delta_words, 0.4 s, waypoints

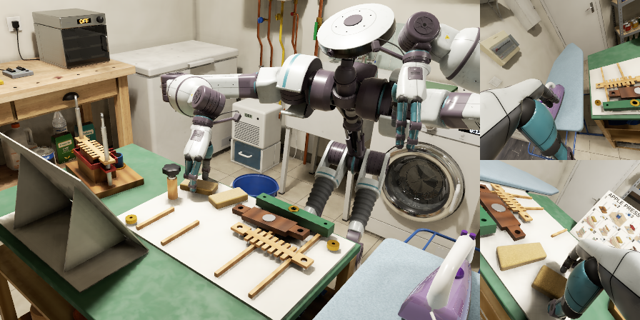R -110 646 1162, -1 100 -3, -35 -3 -94, 43, tips 21 14 153, 21 101 155, 9 54 93. L 412 398 996, 0 100 0, 18 0 98, 119, tips 21 14 152, 30 -130 154, 6 -130 154. Camera 684, 1 44 90, 100 -3 0

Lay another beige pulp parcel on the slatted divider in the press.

R down 8 tipaway 0 close 14t500511500i500493500m500500499 L right 0
